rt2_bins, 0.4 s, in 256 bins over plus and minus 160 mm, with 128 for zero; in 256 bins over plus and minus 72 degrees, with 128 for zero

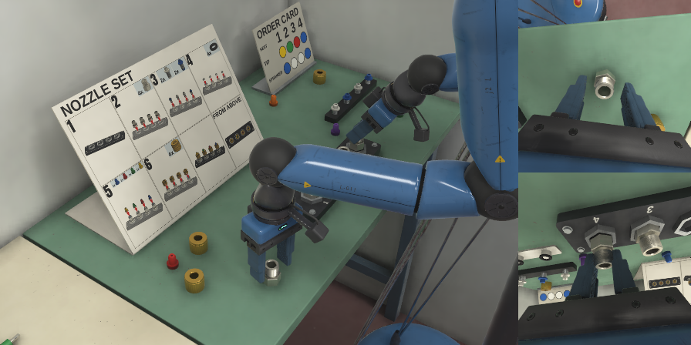R 329 -138 63, 57 0 -82, -1 100 0, 24. L 280 278 39, 0 0 -100, 26 97 0, 51. Base. Camera -109 891 812, 44 -65 -62, -82 -57 1

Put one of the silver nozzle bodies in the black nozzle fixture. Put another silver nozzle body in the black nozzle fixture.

0 128 128 120 128 128 128 206 128 128 123 128 128 128 115 128 128 128
